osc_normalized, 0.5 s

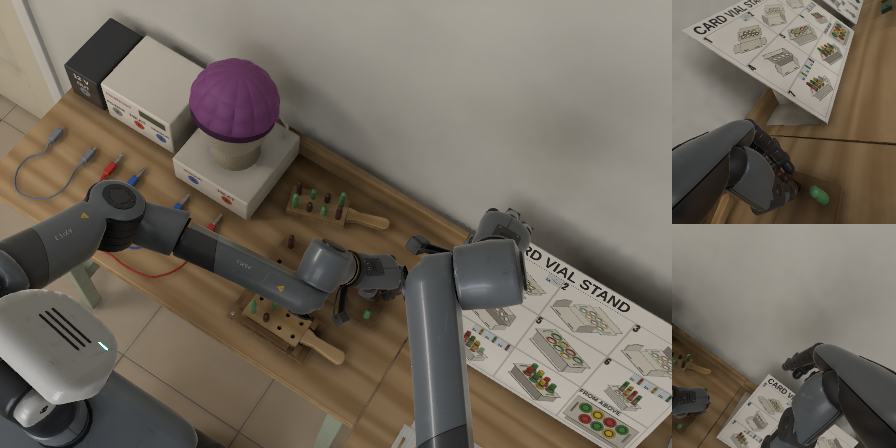R 520 -312 467, 0 0 -100, 100 0 0, 96, tips 17 -13 122, 29 106 123, 6 107 125, -18 107 121. L 559 -204 48, 4 -6 -100, -74 67 -7, 8, tips 17 -34 123, 25 -58 125, 6 -59 125, -13 -40 67. Camera 34 -280 1439, 39 14 -91, 53 -85 9

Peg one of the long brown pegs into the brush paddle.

[0.000, 0.000, 0.000, 0.000, 0.000, 0.000, -1.00, 0.000, 0.000, 0.000, 0.000, 0.000, 0.000, 0.000, 0.000, 0.000, 0.000, 0.000, 0.000, 0.000, 0.000, 0.000, 0.000, 0.000, 0.000, 1.00, 0.011, -0.084, -0.026, 0.000, 0.049, -0.015, 0.000, 0.035, -0.016, 0.001, 0.000, -0.010]
